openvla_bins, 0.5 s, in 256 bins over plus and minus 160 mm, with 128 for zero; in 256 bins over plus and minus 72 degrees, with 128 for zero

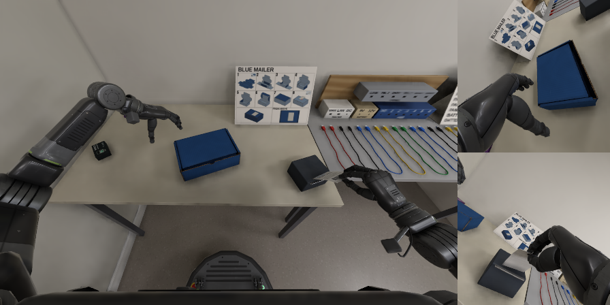R 371 80 511, -24 -11 97, -22 -96 -16, 0, tips 14 40 123, 23 50 124, 6 53 125, -10 43 56, -22 41 51. L -243 -75 622, 0 64 77, -75 51 -42, 96, tips 15 12 123, 21 -106 124, 4 -106 125, -13 -107 122, -28 -104 102. Base. Head 0 49. Camera 1409, 0 -64 -76

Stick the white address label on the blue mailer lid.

111 115 119 128 128 128 0 128 128 128 128 128 128 128 128 128 128 128 128 128 128 128 128 128 128 128 128 128 203 128 114 129 128 141 129 128 138 128 128 138 128 128 134 131 128 128 128 128 128
